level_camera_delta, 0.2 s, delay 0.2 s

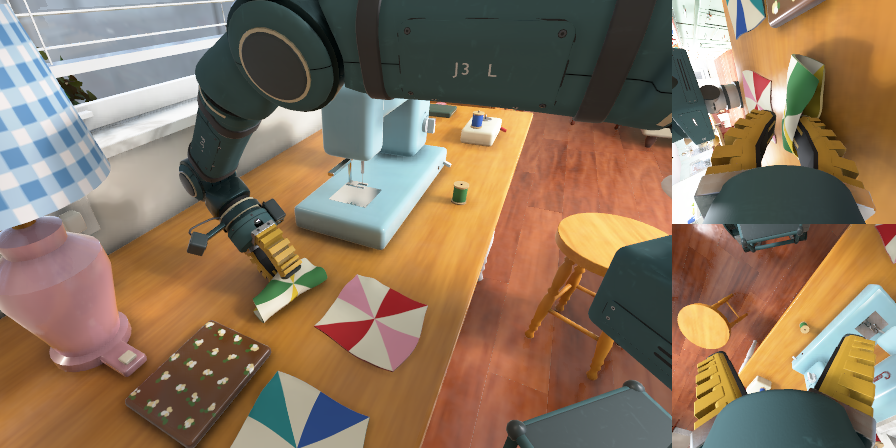R 338 88 603, 0 100 0, -96 0 -28, 87. L -92 362 432, 61 62 -50, -40 78 48, 21. Camera 402, -2 54 84, 100 4 0

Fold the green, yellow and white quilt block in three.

R500500500 L485479514516499517498
